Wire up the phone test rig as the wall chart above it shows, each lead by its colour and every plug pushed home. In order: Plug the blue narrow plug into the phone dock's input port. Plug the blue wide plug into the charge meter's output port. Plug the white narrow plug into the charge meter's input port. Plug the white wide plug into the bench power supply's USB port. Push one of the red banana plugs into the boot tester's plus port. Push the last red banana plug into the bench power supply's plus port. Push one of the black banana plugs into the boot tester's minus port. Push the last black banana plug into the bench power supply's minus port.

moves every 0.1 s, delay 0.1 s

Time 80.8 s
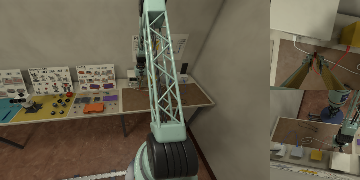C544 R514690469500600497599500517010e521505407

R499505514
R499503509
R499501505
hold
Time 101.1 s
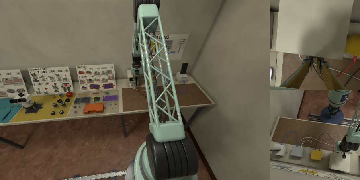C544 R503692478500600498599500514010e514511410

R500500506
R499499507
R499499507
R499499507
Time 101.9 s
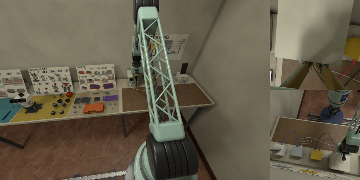C544 R503692482500600497599500514010e514513411

R500500500500500500500
R500500500501500500500
hold
hold
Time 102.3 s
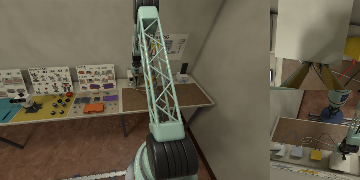C544 R503692481500600499599500514010e514513411

hold
hold
R500500500501500500514
R500499501501500500512
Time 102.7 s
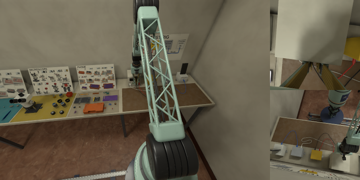C544 R503692481500600499599500514010e514513411

hold
R500500500
R500500499
R500497496
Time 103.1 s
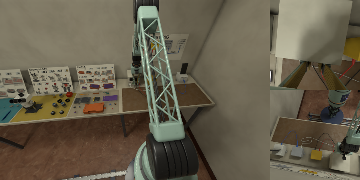C544 R503692482500600499599500514023e514512411

R501491493
R502483487
R503474481500500500527
R504467473
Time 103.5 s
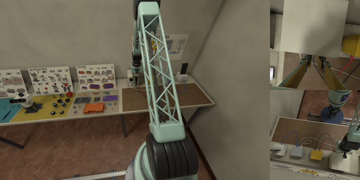C544 R504687477500600499599500514023e514508408

R504463468
R504460465
R504459465
R504461467
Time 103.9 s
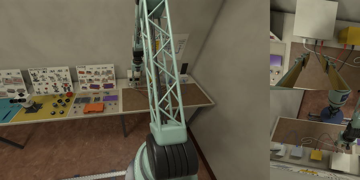C544 R506669462500600501599500514050e517488391

R503466470
R501475478
R501485486
R501494494
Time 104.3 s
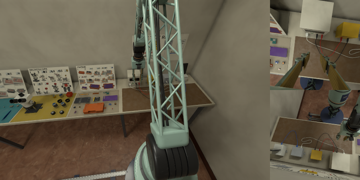C544 R507658453500600501599500514050e518479382

R500498498
hold
hold
hold
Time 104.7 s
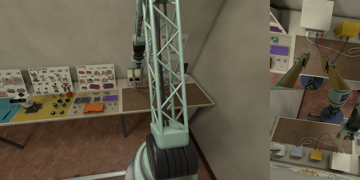C544 R507657452500600499599500514050e518478381

hold
hold
hold
hold
